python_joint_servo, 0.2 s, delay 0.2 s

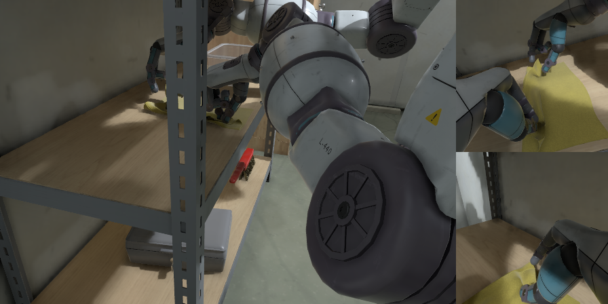R joints 48 36 -11 92 80 -58 -19, 721 -251 503, -9 52 -85, 88 44 17, 26, tips 22 25 153, 22 89 155, 9 55 93. L joints 58 12 -68 109 -15 -82 84, 562 -201 471, 11 -28 -95, -99 -14 -8, 0, tips 18 -52 152, 25 -63 155, 9 -56 79. Torso joints 227. Camera 359 517 757, 22 -86 -45, -96 -27 4
right.servo_j([0.842, 0.632, -0.192, 1.609, 1.405, -1.021, -0.340])
right.gripper.move(0.026)
right.move_thumb(0.022, 0.025, 0.153)
right.move_index(0.022, 0.089, 0.155)
right.move_middle(0.009, 0.055, 0.093)
left.servo_j([1.011, 0.205, -1.190, 1.908, -0.270, -1.431, 1.462])
left.gripper.move(0.000)
left.move_thumb(0.018, -0.052, 0.152)
left.move_index(0.025, -0.063, 0.155)
left.move_middle(0.009, -0.056, 0.079)
torso.move(0.227)

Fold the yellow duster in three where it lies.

right.gripper.move(0.015)
right.move_thumb(0.022, 0.032, 0.153)
right.move_index(0.024, 0.079, 0.155)
left.servo_j([1.010, 0.207, -1.192, 1.904, -0.272, -1.429, 1.463])
left.move_thumb(0.025, -0.079, 0.141)
left.move_index(0.031, -0.034, 0.141)
